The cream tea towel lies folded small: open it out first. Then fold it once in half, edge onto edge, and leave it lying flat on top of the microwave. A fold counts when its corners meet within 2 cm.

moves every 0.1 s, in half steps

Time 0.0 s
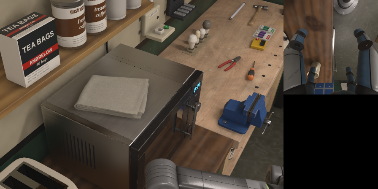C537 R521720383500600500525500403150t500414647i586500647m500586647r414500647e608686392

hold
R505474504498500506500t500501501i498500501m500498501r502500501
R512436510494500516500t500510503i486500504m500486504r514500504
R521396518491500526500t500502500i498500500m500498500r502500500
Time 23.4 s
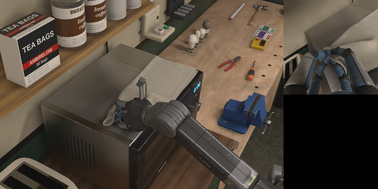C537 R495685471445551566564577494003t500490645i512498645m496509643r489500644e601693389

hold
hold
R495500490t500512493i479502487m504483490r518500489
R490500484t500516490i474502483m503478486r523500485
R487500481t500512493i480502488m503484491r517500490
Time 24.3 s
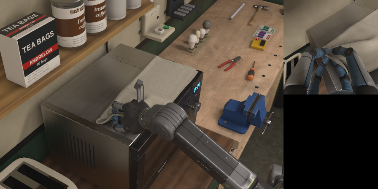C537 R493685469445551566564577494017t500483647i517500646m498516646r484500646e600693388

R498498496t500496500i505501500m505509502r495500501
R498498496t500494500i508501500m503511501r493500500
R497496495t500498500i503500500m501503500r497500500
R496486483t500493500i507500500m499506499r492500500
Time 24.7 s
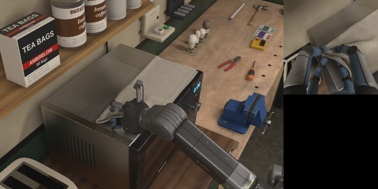C537 R493685468445551566564577494034t500476647i525500646m501526647r476500646e600694388

R496472470t500497500i502500500m499501499r497500500
R497460461497500500500t500493500i507500500m499506500r493500500
R499454462491500498500t500491500i509500500m500508500r491500500
R503462479478498494500
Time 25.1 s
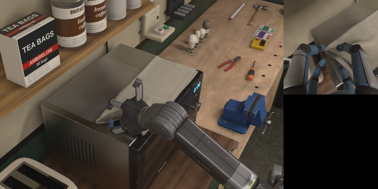C537 R492679463445552565564576492050t500466647i533500646m500533647r468500646e599693389

R508470499465498491500t500499500i502500500m500502500r498500500
R512478516457496489500t500498500i502500500m500503500r497500500
R514482523452496488500m500502500
R515484526451494489500t500498500
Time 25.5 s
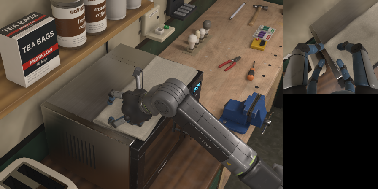C537 R494676464448567552568570478056t500464647i535500646m500536647r464500647e597684398

R516486527450494488500t500499500i502500500m500501500
R515486529450494488500m500501500r499500500
R515486529450496488500t500499500
R515484529450496488500
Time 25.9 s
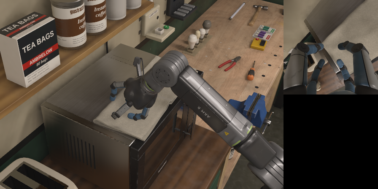C537 R496675467451581532573558463058t500463647i537500646m500537647r463500647e595676412

R518484529450496488500
R518486529450496488500
R518486529450496488500t500499500i501500500m500501500r499500500
R516486527450496488500
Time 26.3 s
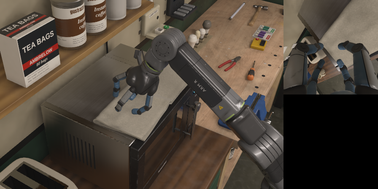C537 R498673471456589509577542452059t500462647i537500646m500537647r463500647e591672427

R516486527451494489500
R511490520464496493500
R508494515477496496500
hold
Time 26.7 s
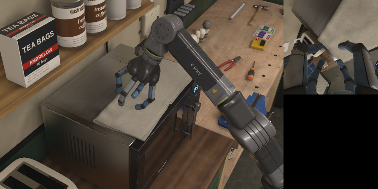C537 R500672473460591492579530447060t500462647i538500646m500538647r462500647e587672440

hold
hold
R500500500
R503500503500498500500t500499500i501500500m500502500r498500500
R526506522500486500500
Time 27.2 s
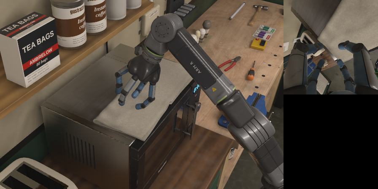C537 R500672473460591490579529447060t500462647i538500646m500538647r462500647e586672442

R551512545500472500500t500498500i503500500m500503500r497500500
R573518566500458500500
R585522576500452500500m500501500e548470531
R592528583500450500500e549472538
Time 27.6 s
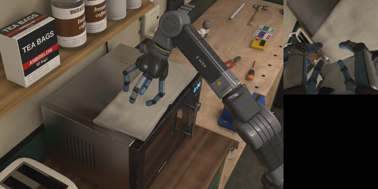C537 R509674481462591484587529461065t500460647i541500647m500541647r459500647e591669443

R600534586500450500500
R604540590501450498500
R603542589501452498500e540482543
R580534567501464498500e532486536
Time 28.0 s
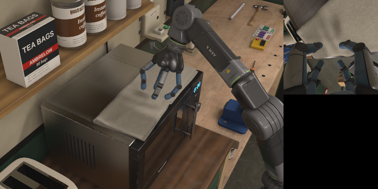C537 R524679493467591475594529484065t500460647i541500647m500541647r459500647e598665449

R550520540500478500500
hold
hold
hold
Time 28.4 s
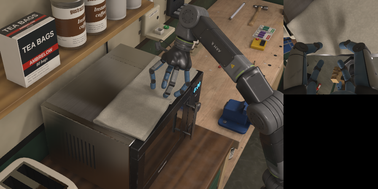C537 R530682498470591472595530493065t500460647i541500647m500541647r459500647e601664452

hold
R499514502
R500526503
R500536503
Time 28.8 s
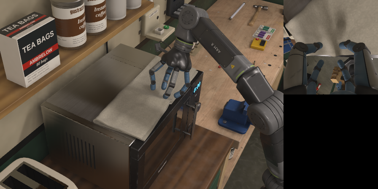C537 R530684499470591472595529493065t500460647i541500647m500541647r459500647e601664451

R502538504t500502500i497500500m500498500r503500500
R502530504t500503499i495500499m500495499r505500499
R500518506t500502500i498500500m500498500r502500500
R500508506t500501500i499500500m500498500r502500500
